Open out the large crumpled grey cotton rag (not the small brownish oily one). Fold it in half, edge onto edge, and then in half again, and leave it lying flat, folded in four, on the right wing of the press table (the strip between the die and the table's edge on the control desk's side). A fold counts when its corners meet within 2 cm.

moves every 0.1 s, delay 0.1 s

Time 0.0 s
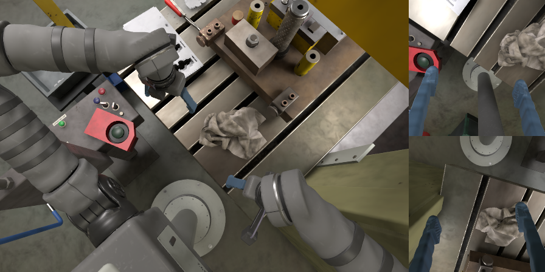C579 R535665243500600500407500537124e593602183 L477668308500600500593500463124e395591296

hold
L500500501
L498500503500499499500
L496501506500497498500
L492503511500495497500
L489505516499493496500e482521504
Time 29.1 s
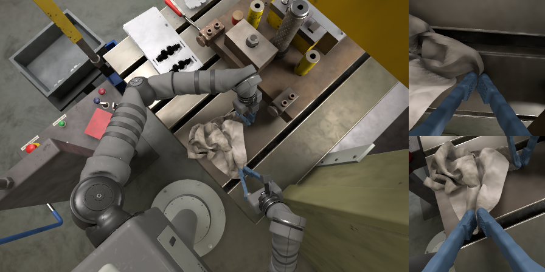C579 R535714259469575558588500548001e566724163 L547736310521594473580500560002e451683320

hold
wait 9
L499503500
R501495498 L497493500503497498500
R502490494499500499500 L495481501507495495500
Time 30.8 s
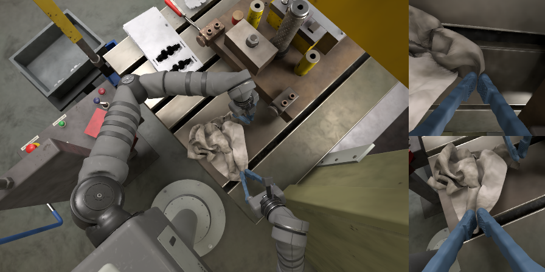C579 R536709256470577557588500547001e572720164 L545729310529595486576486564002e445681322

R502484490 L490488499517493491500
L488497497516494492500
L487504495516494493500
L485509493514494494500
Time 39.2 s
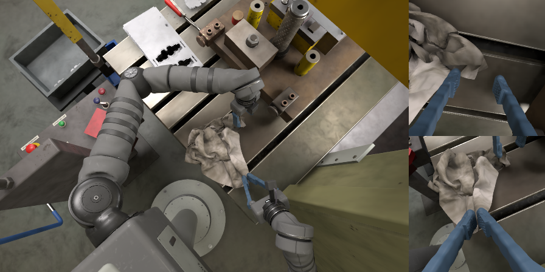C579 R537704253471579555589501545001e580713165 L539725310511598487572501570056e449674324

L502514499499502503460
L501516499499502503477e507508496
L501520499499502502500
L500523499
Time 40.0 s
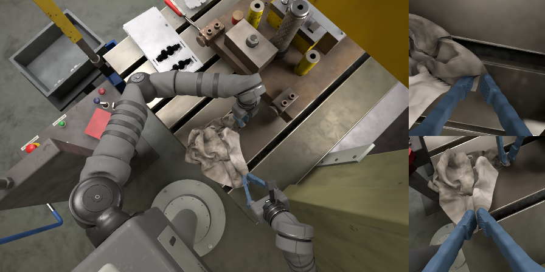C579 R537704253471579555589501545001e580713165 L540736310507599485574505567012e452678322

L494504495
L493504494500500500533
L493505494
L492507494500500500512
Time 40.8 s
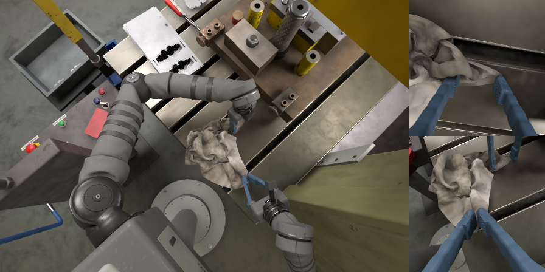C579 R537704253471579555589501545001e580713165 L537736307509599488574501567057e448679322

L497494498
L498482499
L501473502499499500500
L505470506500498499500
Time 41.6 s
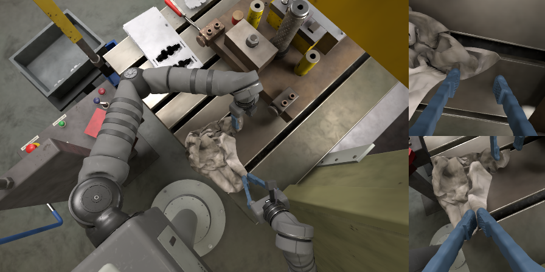C579 R537704253471579555589501545001e580713165 L538726309511599487572501569056e449674324

hold
L501499501
hold
hold
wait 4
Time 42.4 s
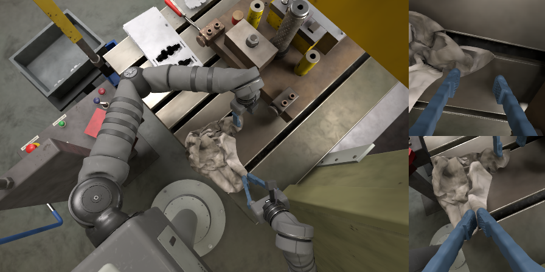C579 R537704253471579555589501545001e580713165 L539725311512598487572500570056e449673324

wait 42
L503516507501515501478e506504498
L505530513502528501500
L505537514502528501500
L504532509
L501523504501508500500
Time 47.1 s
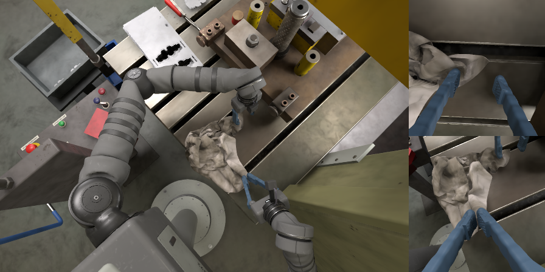C579 R537704253471579555589501545001e580713165 L540731314508599486584500554056e452674323

L501516501501503500483
L501510501
L502507501500500500491
L502507502
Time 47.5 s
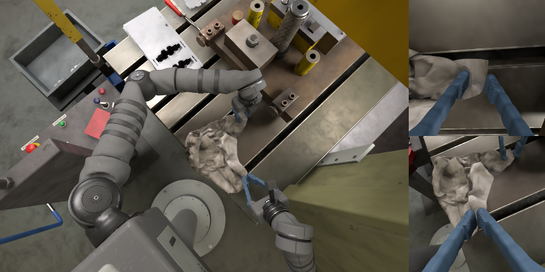C579 R537704253471579555589501545001e580713165 L541736314507599486588500548026e453676323

L503506502500500499491
hold
L503505501500500499495
L503505501
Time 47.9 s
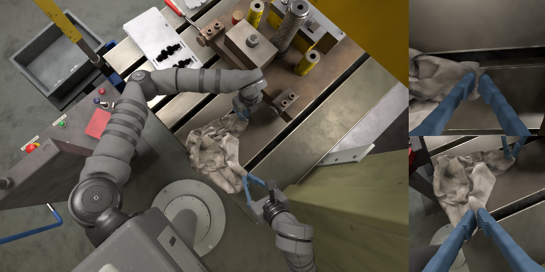C579 R537704253471579555589501545001e580713165 L542737315507599486588500548006e454676322

L503505501
hold
hold
hold
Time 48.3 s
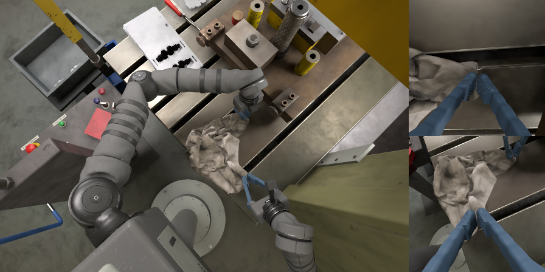C579 R537704253471579555589501545001e580713165 L542737315507599486588500548002e454676322

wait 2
Re515488494
Re529474488
Re541461483
Re543454482
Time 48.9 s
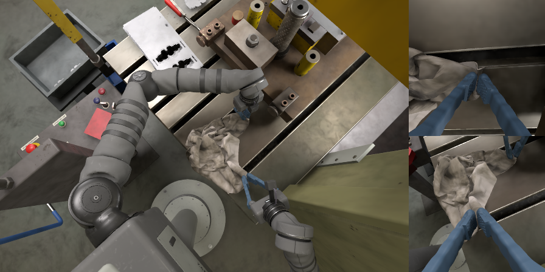C579 R536704253472579555589501545001e583711164 L543737315507599486588500548002e454676322

Re542449482 L500505500
R500499500e539446484
Re536444485
Re532443487
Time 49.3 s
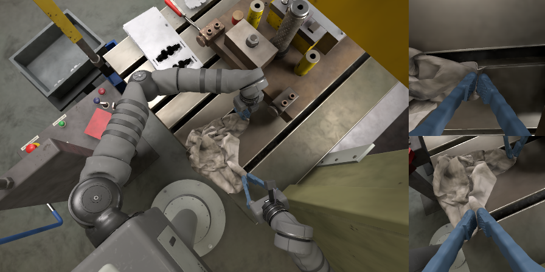C579 R536704253472579555589500545001e597696159 L543737315507599486588500548002e454676322

Re528442489
R501500500500500501500e524441491
Re521441493
Re517441495
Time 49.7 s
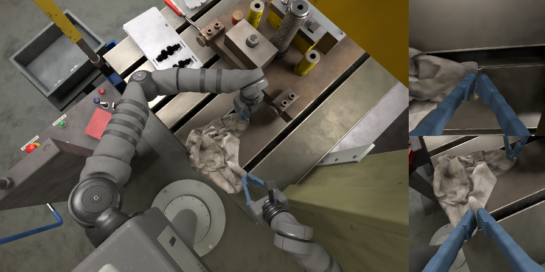C579 R536704253472579555589500545001e606678156 L543737315507599486588500548002e454676322

Re514441497
Re510440499
Re507440501
Re504440502
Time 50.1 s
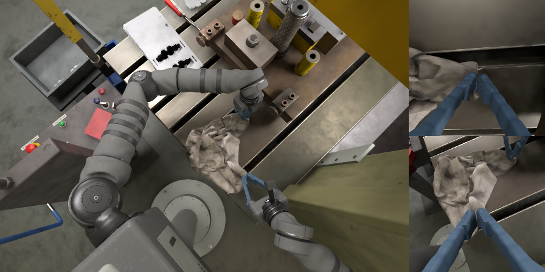C579 R536704253472579555589500545001e611660155 L543737315507599486588500548002e454676322

Re501440504
Re497440506
Re494439508
Re491439510
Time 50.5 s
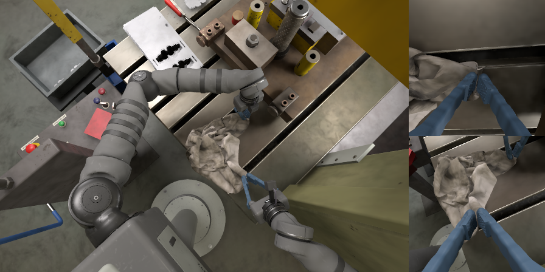C579 R536704253472578555589501545001e611642156 L543737315507599486588500548002e454676322

R500499500e487439512
Re483439514
Re484450513
R501500500
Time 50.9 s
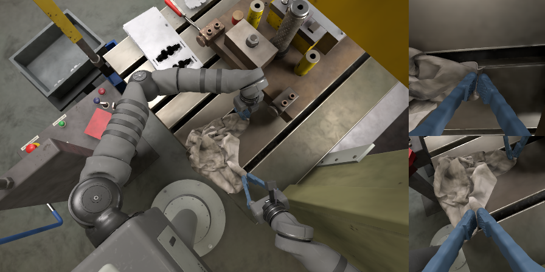C579 R536704253471578555589501545001e608623160 L543737315507599486588500548002e454676322

hold
hold
hold
hold
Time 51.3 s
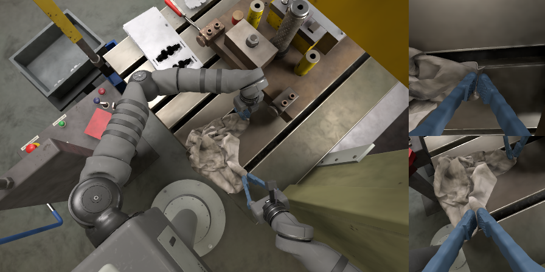C579 R537704253471579555589501545001e606615161 L543737315507599486588500548002e454676322

hold
hold
hold
hold
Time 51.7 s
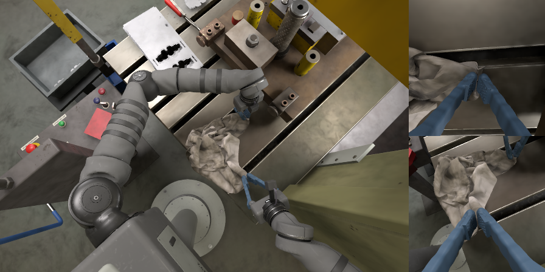C579 R537704253472579555589501545001e605615162 L543737315508599486588500548002e454676322

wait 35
R500492499494501500500 L495492498502493497500
R501482497487503499500e478455511 L489479496504485493500
R501473495482504498500e473448512 L483466495505479490500
R500469492480504497500e473453511 L479456495506476490500
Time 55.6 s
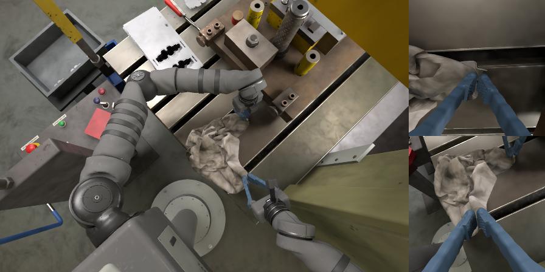C579 R537702253472581552590503544001e603610163 L542735315510599488585497552002e451676323

R500468492483503497500e477462506 L475453494504473496500
R499468491486502496500e479468502 L471451495501469502500
R499468491489501495500e481471499 L466449496499466507500
R500468491491502495500e482473497 L463447497497464510500
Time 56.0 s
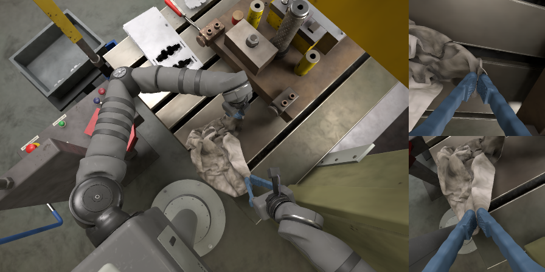C579 R537693250477590537592507540001e596597165 L534721313520598498567488573002e440673325

R500468491491501495500 L460446497497464511500
R500468490491502495500e486481496 L457445497497464511500
R501468489491501495500e490486497 L456444496497464511500e488454507
R501467489492502495500e490487495 L455443496497464511500e485449506
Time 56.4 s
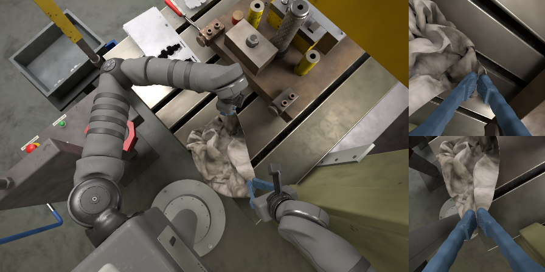C579 R537683248482594528593506537001e591589164 L523705313511599501536495593002e437664327

R501467489496501496500e493488487 L456441495497465507500e477447503
R501465489501501498500 L456440494498467503500e470455500
R501465488505500500500e504499470 L455439493499468500500e465462497
R501464488507500501500e509506467 L454438492500469498500e462464494
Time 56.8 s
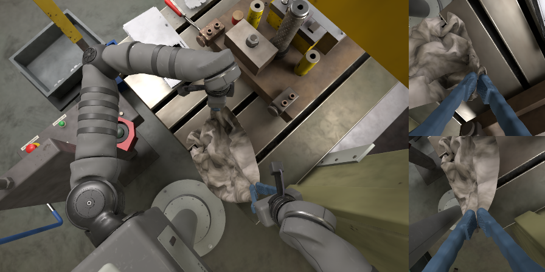C579 R538672244487596523593504536001e588586160 L509687312502600501499499600002e430649328

R501464488507500502500 L454438491501469498500e462464491
R501464487507500502500 L454439491501470497500e462463489
R501464487507501502500 L456442492501470497500e463464487
R501464488507501502500 L459445493501471497500e464465485
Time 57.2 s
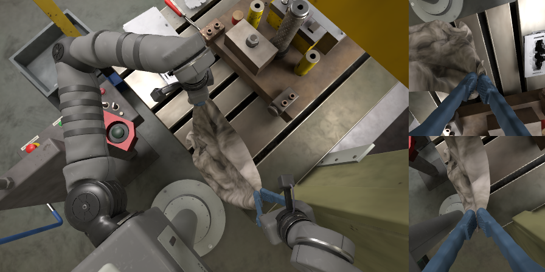C579 R538661240486594531593503536001e590587150 L495668309505600504467498594002e418638326

R500465489508501503500 L463449494499475496500e465471484
R500465490510501504500e507513467 L466453495498480494500e467479484
R499466490511502505500e512520468 L469456495497484492500e468487485
R499467490512502506500e511522468 L470459496497486492500e469490485
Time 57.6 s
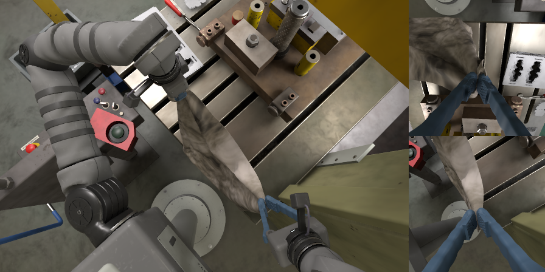C579 R538650237484590539594502535001e591588139 L483652307509599506442501582002e407629321

R499468490512502507500 L472461497497487492500e473493486
R499468491512502507500 L474463498497488492500e475494486
R498468491512502507500 L477466498497488491500e477496487
R498470492511502506500 L479470499497488492500
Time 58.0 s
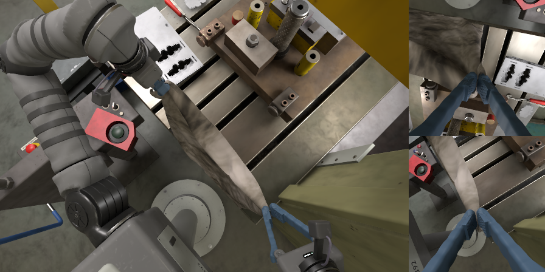C579 R538640234479583551594504533001e594595129 L474639306517598504431509572002e398626317

R498478494508501504500 L485478499498491494500
R499487497
R500494499502500501500
hold
